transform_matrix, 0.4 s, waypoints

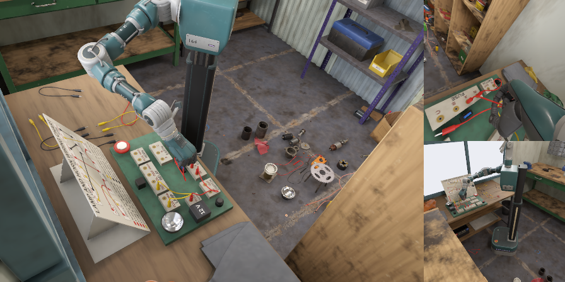R 531 70 897, -1 1 -100, 29 96 0, 0, tips 17 42 107, 20 51 108, 6 45 63, -10 43 56, -22 42 51. Base. Camera 1211 182 1791, -67 -3 -74, -19 97 14
matrix: -0.956 0.293 -0.009 0.531 0.293 0.956 0.006 0.070 0.011 0.003 -1.000 0.897; gripper: 0.000; thumb: 0.017 0.042 0.107; index: 0.020 0.051 0.108; middle: 0.006 0.045 0.063; ring: -0.010 0.043 0.056; little: -0.022 0.042 0.051
base: 0.000 0.000 0.000

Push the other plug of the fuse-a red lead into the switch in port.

matrix: -0.932 0.363 -0.004 0.528 0.363 0.932 -0.001 0.064 0.004 -0.002 -1.000 0.904; thumb: 0.019 0.053 0.100; index: 0.021 0.040 0.101; ring: -0.011 0.043 0.056; little: -0.021 0.041 0.051
